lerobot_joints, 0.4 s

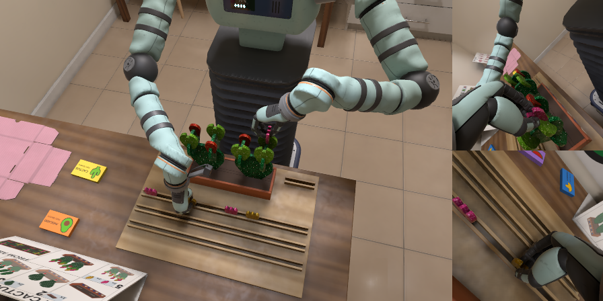R joints 56 19 -54 57 74 -89 69, 527 -89 43, -47 -1 -88, 88 1 -47, 7, tips 13 29 104, 18 49 105, 4 49 105. L joints 45 47 -34 117 112 -96 6, 385 102 248, -1 3 -100, -6 100 3, 5, tips 13 -30 104, 18 -47 105, 3 -48 105. Torso joints 322. Base. Camera 899 179 934, -53 -20 -83, -27 96 -6
{"right_j1.pos": 56.4, "right_j2.pos": 19.1, "right_j3.pos": -54.3, "right_j4.pos": 56.8, "right_j5.pos": 74.1, "right_j6.pos": -88.9, "right_j7.pos": 68.6, "right_grip.pos": 9, "right_thumb_x.pos": 12.7, "right_thumb_y.pos": 29.0, "right_thumb_z.pos": 103.8, "right_index_x.pos": 17.6, "right_index_y.pos": 48.6, "right_index_z.pos": 105.0, "right_middle_x.pos": 3.5, "right_middle_y.pos": 48.6, "right_middle_z.pos": 104.9, "left_j1.pos": 45.2, "left_j2.pos": 46.9, "left_j3.pos": -34.5, "left_j4.pos": 117.4, "left_j5.pos": 111.9, "left_j6.pos": -95.6, "left_j7.pos": 6.5, "left_grip.pos": 6, "left_thumb_x.pos": 13.0, "left_thumb_y.pos": -30.1, "left_thumb_z.pos": 103.8, "left_index_x.pos": 17.6, "left_index_y.pos": -46.7, "left_index_z.pos": 105.3, "left_middle_x.pos": 3.3, "left_middle_y.pos": -48.4, "left_middle_z.pos": 104.9, "t1.pos": 322.0, "forward.pos": 0.0, "left.pos": 0.0, "turn_left.pos": 0.0}

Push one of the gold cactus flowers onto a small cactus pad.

{"right_j1.pos": 57.3, "right_j2.pos": 23.7, "right_j3.pos": -52.1, "right_j4.pos": 66.8, "right_j5.pos": 79.2, "right_j6.pos": -95.3, "right_j7.pos": 68.2, "right_grip.pos": 4, "right_thumb_x.pos": 12.7, "right_thumb_y.pos": 31.3, "right_thumb_z.pos": 103.2, "right_index_x.pos": 17.5, "right_index_y.pos": 46.4, "right_index_z.pos": 104.2, "right_middle_x.pos": 3.6, "right_middle_y.pos": 47.4, "right_middle_z.pos": 104.6, "left_j1.pos": 45.5, "left_j2.pos": 47.0, "left_j3.pos": -34.5, "left_j4.pos": 117.4, "left_j5.pos": 112.0, "left_j6.pos": -95.6, "left_j7.pos": 6.7, "left_grip.pos": 12, "left_thumb_x.pos": 12.8, "left_thumb_y.pos": -27.5, "left_thumb_z.pos": 104.1, "left_index_x.pos": 17.6, "left_index_y.pos": -48.8, "left_index_z.pos": 105.4, "left_middle_x.pos": 3.3, "left_middle_y.pos": -51.6, "left_middle_z.pos": 105.0, "t1.pos": 322.1, "forward.pos": 0.2, "left.pos": 0.1, "turn_left.pos": 0.0}
